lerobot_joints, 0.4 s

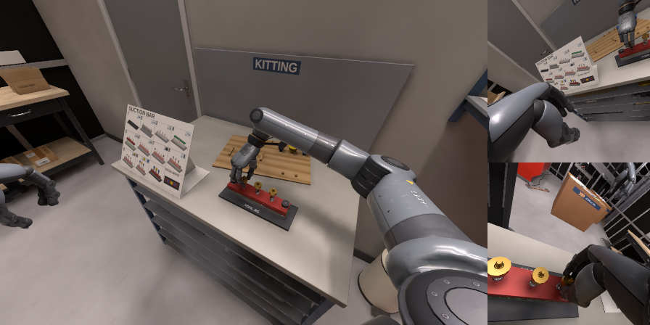R joints 60 53 -48 81 111 -86 -71, 591 -169 952, 0 -1 -100, -31 95 -1, 19, tips 16 31 123, 25 65 124, 6 66 124, -13 40 63. L joints 76 126 -60 142 105 -51 24, 450 301 1129, 0 0 -100, -96 29 0, 32, tips 17 -22 124, 26 -71 124, 6 -71 124, -13 -40 67. Torso joints 645. Base. Head -17 38. Camera 133 -25 1412, 75 -23 -62, -29 -96 0
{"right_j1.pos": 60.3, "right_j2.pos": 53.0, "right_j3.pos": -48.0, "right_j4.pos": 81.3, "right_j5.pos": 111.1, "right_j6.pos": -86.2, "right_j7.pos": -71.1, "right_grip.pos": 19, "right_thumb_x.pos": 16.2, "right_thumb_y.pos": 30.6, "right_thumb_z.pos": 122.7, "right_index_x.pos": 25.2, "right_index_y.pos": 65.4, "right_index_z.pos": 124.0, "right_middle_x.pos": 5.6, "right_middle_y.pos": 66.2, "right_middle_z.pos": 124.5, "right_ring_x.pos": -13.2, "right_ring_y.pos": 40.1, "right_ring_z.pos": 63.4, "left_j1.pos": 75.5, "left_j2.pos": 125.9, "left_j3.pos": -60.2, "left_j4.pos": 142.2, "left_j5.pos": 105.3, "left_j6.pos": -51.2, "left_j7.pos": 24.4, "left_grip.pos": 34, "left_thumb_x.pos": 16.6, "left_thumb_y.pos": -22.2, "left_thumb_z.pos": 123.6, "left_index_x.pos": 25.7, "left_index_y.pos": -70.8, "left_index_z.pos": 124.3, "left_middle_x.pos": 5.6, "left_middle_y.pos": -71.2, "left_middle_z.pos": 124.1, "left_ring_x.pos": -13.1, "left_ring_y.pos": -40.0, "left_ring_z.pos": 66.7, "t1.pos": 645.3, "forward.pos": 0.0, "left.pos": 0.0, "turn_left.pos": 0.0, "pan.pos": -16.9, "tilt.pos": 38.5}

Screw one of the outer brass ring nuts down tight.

{"right_j1.pos": 52.7, "right_j2.pos": 68.9, "right_j3.pos": -52.1, "right_j4.pos": 107.5, "right_j5.pos": 91.2, "right_j6.pos": -54.4, "right_j7.pos": -14.3, "right_grip.pos": 3, "right_thumb_x.pos": 19.2, "right_thumb_y.pos": 52.8, "right_thumb_z.pos": 115.1, "right_index_x.pos": 24.2, "right_index_y.pos": 53.1, "right_index_z.pos": 120.9, "right_middle_x.pos": 5.6, "right_middle_y.pos": 53.0, "right_middle_z.pos": 119.8, "right_ring_x.pos": -13.2, "right_ring_y.pos": 40.2, "right_ring_z.pos": 59.4, "left_j1.pos": 75.5, "left_j2.pos": 125.6, "left_j3.pos": -60.1, "left_j4.pos": 142.1, "left_j5.pos": 105.1, "left_j6.pos": -51.4, "left_j7.pos": 24.6, "left_grip.pos": 33, "left_thumb_x.pos": 16.8, "left_thumb_y.pos": -22.0, "left_thumb_z.pos": 123.6, "left_index_x.pos": 26.0, "left_index_y.pos": -70.7, "left_index_z.pos": 124.3, "left_middle_x.pos": 5.6, "left_middle_y.pos": -71.0, "left_middle_z.pos": 124.1, "left_ring_x.pos": -13.2, "left_ring_y.pos": -40.1, "left_ring_z.pos": 65.9, "t1.pos": 644.7, "forward.pos": 0.0, "left.pos": 0.0, "turn_left.pos": 0.0, "pan.pos": -16.9, "tilt.pos": 38.5}
